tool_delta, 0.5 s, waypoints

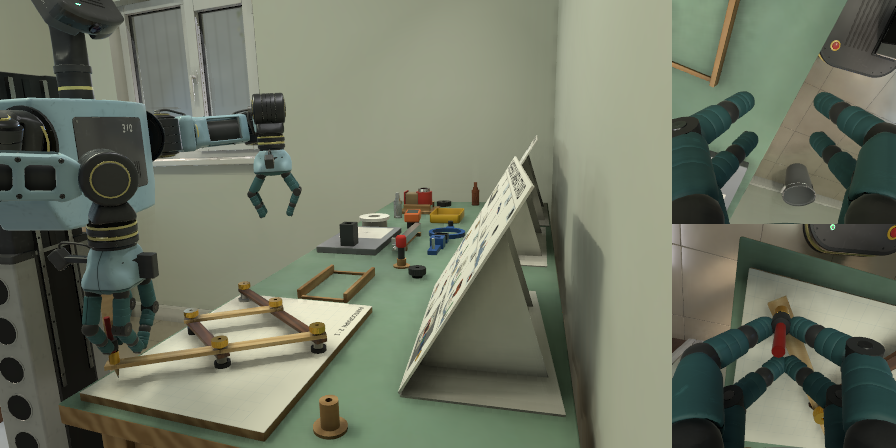R -296 266 603, -4 100 3, 13 -3 99, 8, tips 19 -14 130, 19 10 129, -19 5 131, -19 -5 131. L -143 177 1070, 0 100 -1, -100 0 -4, 44, tips 18 30 131, 19 -30 131, -19 -30 131, -19 30 131. Base. Camera 326, -1 20 98, 100 5 0

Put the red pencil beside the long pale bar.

R500500502503501500492t500514495i500477486m500476486r500525485 L500500500500500500501t500499500m500500500r500500500 B500500500
